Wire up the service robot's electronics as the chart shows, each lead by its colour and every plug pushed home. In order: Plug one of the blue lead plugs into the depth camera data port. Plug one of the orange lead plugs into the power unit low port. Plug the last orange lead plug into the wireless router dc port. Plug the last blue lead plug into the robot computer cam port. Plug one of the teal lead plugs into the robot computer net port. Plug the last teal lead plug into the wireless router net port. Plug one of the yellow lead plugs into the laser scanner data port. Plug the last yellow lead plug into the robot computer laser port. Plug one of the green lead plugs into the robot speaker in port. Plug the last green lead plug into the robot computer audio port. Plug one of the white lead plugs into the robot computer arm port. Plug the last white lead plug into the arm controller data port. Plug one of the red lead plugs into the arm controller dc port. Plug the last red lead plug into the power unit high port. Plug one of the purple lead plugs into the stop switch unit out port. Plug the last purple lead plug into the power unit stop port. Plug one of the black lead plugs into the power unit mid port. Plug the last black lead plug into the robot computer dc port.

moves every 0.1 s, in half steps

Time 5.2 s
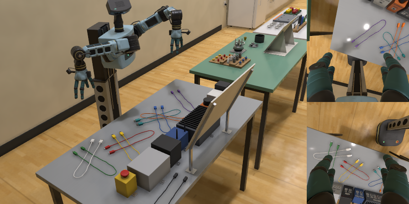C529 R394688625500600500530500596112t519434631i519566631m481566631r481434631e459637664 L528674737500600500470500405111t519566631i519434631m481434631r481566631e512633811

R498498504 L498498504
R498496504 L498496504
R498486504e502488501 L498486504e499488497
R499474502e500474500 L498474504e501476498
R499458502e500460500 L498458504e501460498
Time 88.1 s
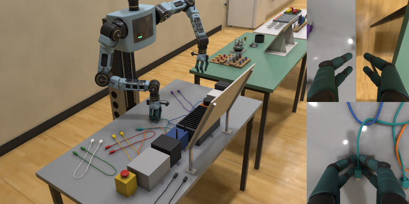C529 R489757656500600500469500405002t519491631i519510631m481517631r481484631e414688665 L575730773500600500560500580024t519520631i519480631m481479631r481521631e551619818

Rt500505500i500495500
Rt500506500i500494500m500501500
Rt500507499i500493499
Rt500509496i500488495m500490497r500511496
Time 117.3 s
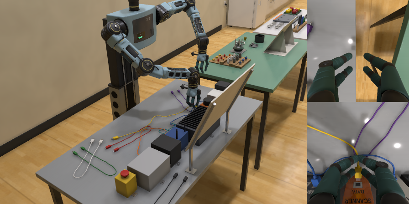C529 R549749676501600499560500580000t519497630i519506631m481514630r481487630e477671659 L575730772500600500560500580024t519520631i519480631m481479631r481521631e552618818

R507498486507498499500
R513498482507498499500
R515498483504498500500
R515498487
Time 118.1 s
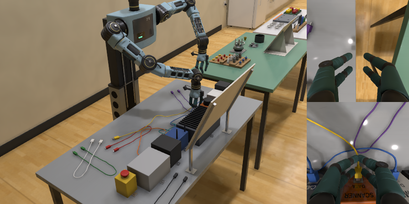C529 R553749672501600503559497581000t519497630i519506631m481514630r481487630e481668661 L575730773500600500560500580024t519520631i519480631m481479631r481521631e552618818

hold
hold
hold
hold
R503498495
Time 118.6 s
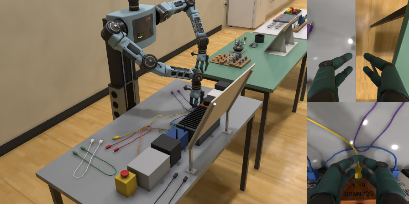C529 R553749672501600503559497581000t519497630i519506631m481514630r481487630e481667662 L575730772500600500560500580024t519520631i519480631m481479631r481521631e551619818

R506498492
R511498487
R514498485
R514498485
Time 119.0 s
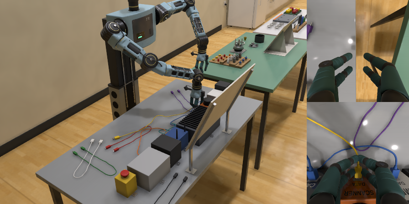C529 R554749671500600503559497581000t519497630i519506631m481514630r481487630e483665663 L575730773500600500560500580024t519520631i519480631m481479631r481521631e551619818

hold
R500500496
R492500503
R489500504
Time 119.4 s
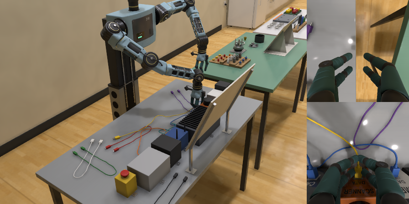C529 R555749671501600503559497581000t518497630i519506631m481514630r481487630e484665663 L575730773500600500560500580024t519520631i519480631m481479631r481521631e551619818

hold
hold
hold
hold
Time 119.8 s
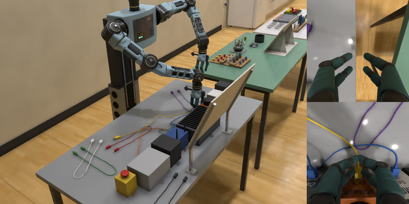C529 R555749671501600503559497581000t518497630i519506631m481514630r481487630e482667662 L575731772500600500560500580024t519520631i519480631m481479631r481521631e552618818

hold
R493498501t500525483i500463470m500462474r500537474
R496498500t500509493i500481487m500477489r500522489
Rt500489500i500506499m500499499r500500499
R496498498t500482501i500516501m500507501r500491501
Rt500484502m500508501r500491501
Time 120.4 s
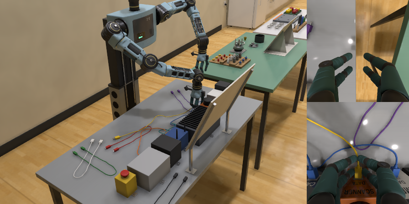C529 R554749671501600503559497581005t518488630i519509630m481517630r481485630e482666662 L575730772500600500560500580024t519520631i519480631m481479631r481521631e552618818

R496492498m500507501r500491501
R490468502497504501500t500497500m500503500r500496500
R476446499495510502500r500499500
R436446480495530502500i500501500m500499500r500501500
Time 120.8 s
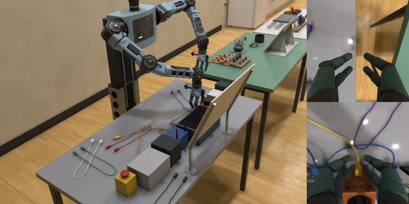C529 R554745671501600502560498580026t518479631i519521631m481522631r481477631e480668659 L575730772500600500560500580024t519520631i519480631m481479631r481521631e551618818

R396462457496550503500
R366482438499566502500t500499500
R353494427499574502500
R348502425499576502500
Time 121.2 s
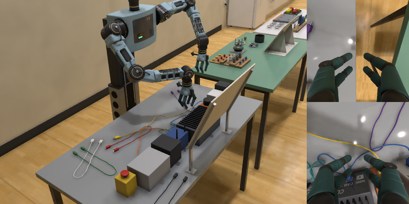C529 R535740663501600500582499557027t518478631i519521631m481522631r481478631e460677645 L575730772500600500560500580024t519520631i519480631m481479631r481521631e552618818

R348504425499578502500e352518444
R348504425501578503500
R348504425501578503500
R349504423501576503500
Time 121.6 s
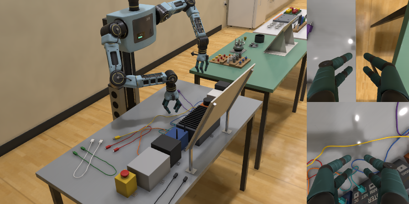C529 R514741652501600500598499521027t518478631i519521631m481522631r481478631e435679637 L575730772500600500560500580024t519520631i519480631m481479631r481521631e551619818

R349504423499576502500
R349504423499576502500
R349504425499578502500
R349504425499578502500
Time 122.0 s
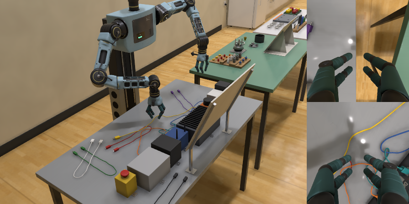C529 R486742638501600500596499472027t518478631i519521631m481522631r481478631e411672633 L575730772500600500560500580024t519520631i519480631m481479631r481521631e551619818

R349504425499576502500
R349504425499576502500
R352504424499576502500
R354504425499574502500
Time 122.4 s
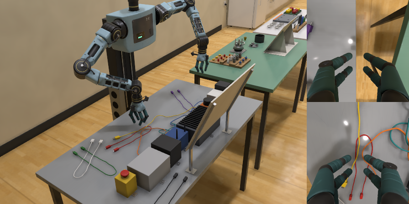C529 R461743625500600500574500433027t518478631i519521631m481522631r481478631e392655629 L575730772500600500560500580024t519520631i519480631m481479631r481521631e551619818

R359502428500572500500e481334442
R382500441500562500500e528334427
R411500455500548500500e564358431
R445500471500530500500
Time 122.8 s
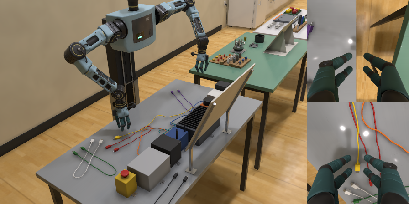C529 R441743615501600500545500411027t518478631i519521631m481522631r481478631e393629619 L575730772500600500560500580024t519520631i519480631m481479631r481521631e551619818

R471498486
hold
hold
hold
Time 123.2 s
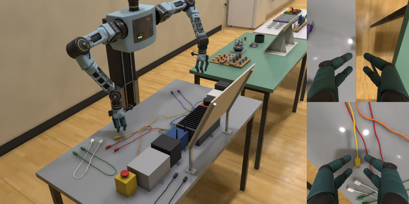C529 R438743613501600500539500408027t518478631i519521631m481522631r481478631e398623616 L575730772500600500560500580024t519520631i519480631m481479631r481521631e551619818

hold
hold
hold
hold
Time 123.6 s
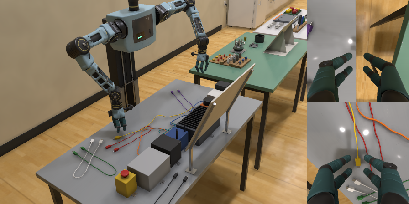C529 R438743613500600500539500408027t518478631i519521631m481522631r481478631e397623616 L575730772500600500560500580024t519520631i519480631m481479631r481521631e551619818

hold
hold
hold
R498500504
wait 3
R500526500500496500500
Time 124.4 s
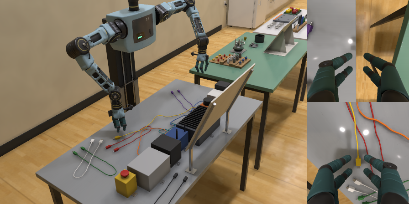C529 R437743613500600500539500408027t518478631i519521631m481522631r481478631e397623616 L575730772500600500560500580024t519520631i519480631m481479631r481521631e551619818

R498554499500494500500
R495572502
R494572504500496500500i500499500m500499500
R500556504t500504499i500492498m500492498r500507498
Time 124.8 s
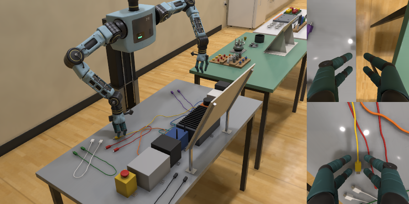C529 R437753613500600500542500409027t518478631i519521631m481521631r481478631e386642628 L575730772500600500560500580024t519520631i519480631m481479631r481521631e551619818

R503536504t500504500i500494500m500495500r500504500
R503518504t500504500i500495500m500495500r500504500
Rt500503501i500496501m500497501r500503501
Rt500504500i500496500m500496500r500504500
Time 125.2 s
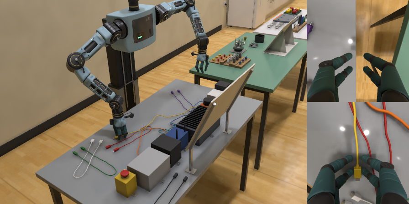C529 R438757613500600500542500409017t518482631i519515631m481516631r481483631e386648631 L575730772500600500560500580024t519520631i519480631m481479631r481521631e551619818

Rt500504500i500495500m500496500r500501500
Rt500505500i500495500m500501500r500499500
Rt500505500i500495500m500501500
Rt500505500i500495500
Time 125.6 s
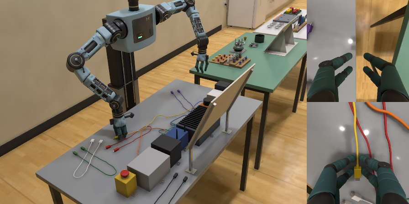C529 R438757613500600500543500409006t518487631i519510631m481516631r481483631e386648631 L575730772500600500560500580024t519520631i519480631m481479631r481521631e551619818

Rt500505500i500495500
Rt500505500i500495500
Rt500505500i500495500
Rt500506500i500494500
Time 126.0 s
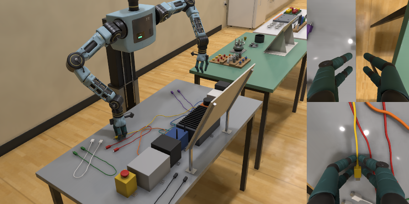C529 R438757613500600500542500409001t518490632i519508632m481516631r481483631e386648631 L575730772500600500560500580024t519520631i519480631m481479631r481521631e551619818

Rt500507497i500489495m500490497r500509497
Rt500520489i500471482m500472486r500527487
Rt500530480i500458466m500459473r500541474
Rt500533477i500456461m500458468r500543469
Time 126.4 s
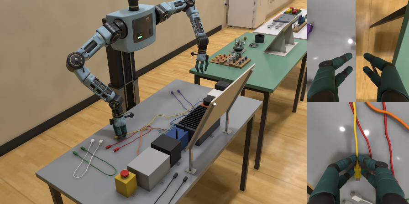C529 R438757613501600500543500409000t518491632i519507632m481513630r481485630e386648631 L575730772500600500560500580024t519520631i519480631m481479631r481521631e551619818

R498500499
R496474498i500457462
R501444498499498502500
R517414506500486500500t500529479i500460464
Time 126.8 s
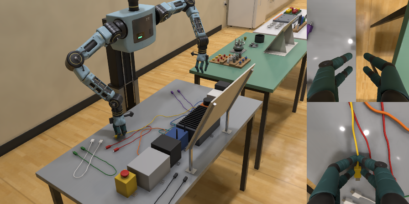C529 R437753613500600500543500410000t518494630i519504631m481513630r481486630e386644628 L575730772500600500560500580024t519520631i519480631m481479631r481521631e551619818

R542400523500470500500e568364415
R576406541502446501500t500529480e537436456
R603418554501426503500e497538512
R622432561502410501500e483620545
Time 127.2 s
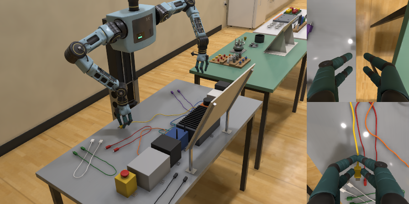C529 R447739617499600499564500423000t518494630i519504631m481513630r481486630e391632621 L575730772500600500560500580024t519520631i519480631m481479631r481521631e551619818

R634442567501400498500
R644456569501394498500
R653468569500390500500
R656486568500390500500
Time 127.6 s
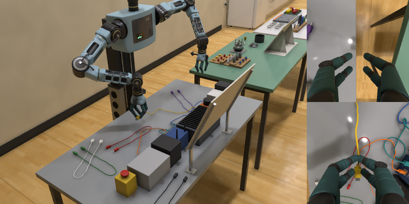C529 R469731628500600500596500470000t519494630i519504631m481513630r481486630e396656627 L575730772500600500560500580024t519520631i519480631m481479631r481521631e552618818

R653500569500390500500
R649516569501392498500
R644530569499394497500
R640542565499398497500
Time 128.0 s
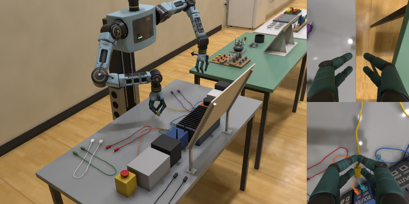C529 R495733639499600500595501532000t519494630i519504631m481513630r481486630e419672630 L575730772500600500560500580024t519520631i519480631m481479631r481521631e552618818

R634548558499404497500
R624554542499418497500
R610556524500434496500
R589556500500456496500
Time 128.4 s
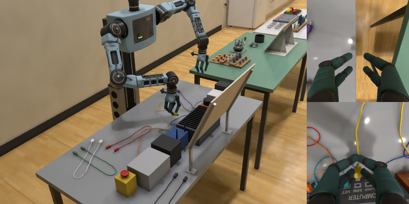C529 R516742647499600499568501573000t519494630i519504631m481513630r481486630e442677635 L575730772500600500560500580024t519520631i519480631m481479631r481521631e552618818

R565550485
R537534482
R514518489501498498500
hold
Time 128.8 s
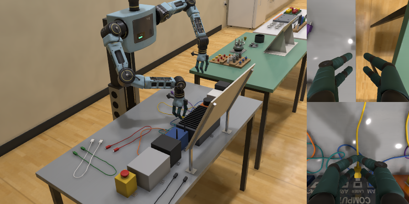C529 R525748645500600500560500580000t519494630i519504631m481513630r481486630e451676638 L575730772500600500560500580024t519520631i519480631m481479631r481521631e552618818

hold
hold
hold
R498500499
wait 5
R496500498
hold
hold
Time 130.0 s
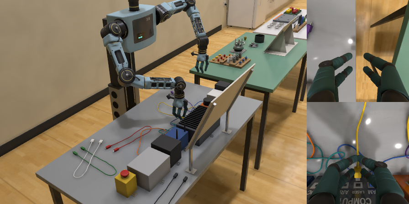C529 R525749645500600500560500580000t519494630i519504631m481513630r481486630e451676638 L575730772500600500560500580024t519520631i519480631m481479631r481521631e552618818

hold
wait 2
R505498494
R512498488500498500500
R518498486
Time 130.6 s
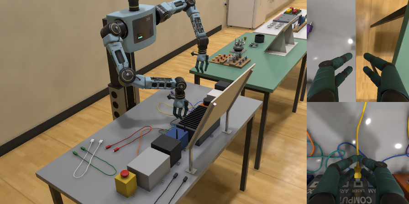C529 R527749644500600500560500580000t519494630i519504631m481513630r481486630e452676638 L575730772500600500560500580024t519520631i519480631m481479631r481521631e552618818

R519498485
R515498487
R512498488
R510498489
